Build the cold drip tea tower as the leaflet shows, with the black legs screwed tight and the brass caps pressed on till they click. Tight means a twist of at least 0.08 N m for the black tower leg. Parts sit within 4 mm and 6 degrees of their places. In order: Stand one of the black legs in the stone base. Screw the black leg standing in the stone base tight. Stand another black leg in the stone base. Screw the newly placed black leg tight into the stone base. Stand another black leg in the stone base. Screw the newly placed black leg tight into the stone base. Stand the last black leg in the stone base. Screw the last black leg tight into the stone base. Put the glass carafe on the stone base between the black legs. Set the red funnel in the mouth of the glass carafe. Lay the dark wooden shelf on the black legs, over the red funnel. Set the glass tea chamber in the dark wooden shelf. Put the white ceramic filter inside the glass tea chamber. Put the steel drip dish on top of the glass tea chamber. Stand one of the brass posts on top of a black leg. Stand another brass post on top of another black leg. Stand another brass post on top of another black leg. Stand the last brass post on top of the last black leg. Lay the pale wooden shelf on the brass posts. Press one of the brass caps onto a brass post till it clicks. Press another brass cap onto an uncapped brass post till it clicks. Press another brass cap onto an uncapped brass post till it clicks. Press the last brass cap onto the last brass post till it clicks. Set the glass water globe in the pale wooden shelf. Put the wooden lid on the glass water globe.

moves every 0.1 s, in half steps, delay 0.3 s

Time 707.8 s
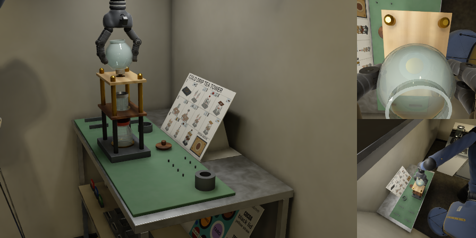C518 R445564631499600500409499460094t500440677i515556678m485557678e410458528

R498498498502500502500
R501498496503500505500
R501498496503500505500
R501498496501500504500
R498498498501500504500
R498500502
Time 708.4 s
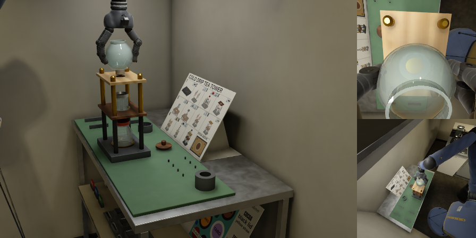C518 R446564630496600501409497460094t500440677i515556678m485557678e411459526

R498500502
R498502502
R496502501
R496502501
R498502502
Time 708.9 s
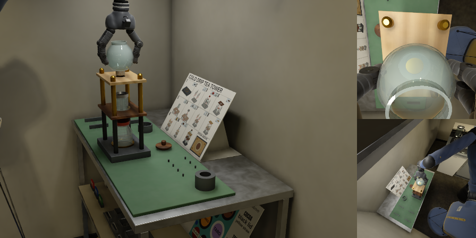C518 R446565630494600502409495460094t500440677i515556678m485557678e412461525

R498504502
R496504501
R495504503
R497506504
R498506502e504502503
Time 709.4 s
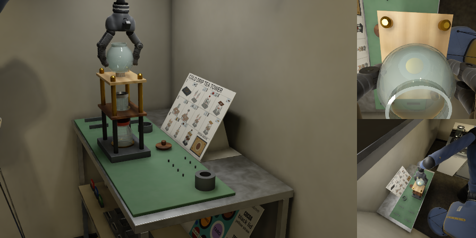C518 R446567630494600502409495459094t500440677i515556678m485557678e413462525

R498506502
R498504502
R498504502
R498502502
R498502502
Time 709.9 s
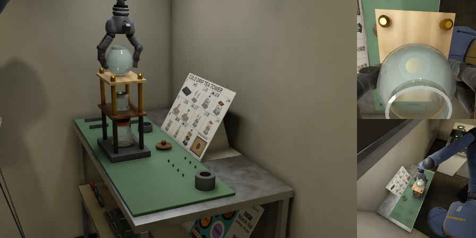C518 R446570630494600502409495459094t500440677i515556678m485557678e413462525

R498500502
R498500502
R496500501
R496500501
hold
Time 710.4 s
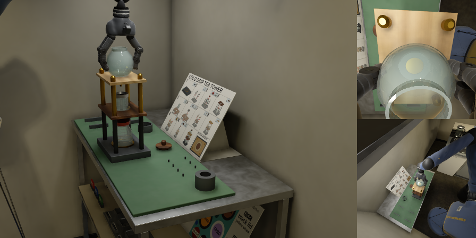C518 R446571630494600502409495460094t500440677i515556678m485557678e414463525

R498498502
R498500502
hold
R498500502
hold
R498496502
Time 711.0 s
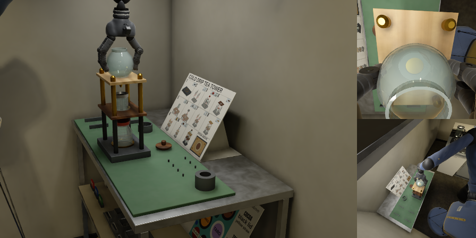C518 R446572630494600502409495460093t500440677i515556678m485557678e415463525

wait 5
R496498501t500509500i500493500m500493500
Rt500504500i500497500m500497500
Rt500499500i500501500m500501500
Rt500498500i500502500m500502500
Rt500497500i500503500m500503500
Rt500496500i500504500m500504500
Rt500490500i500510500m500509500
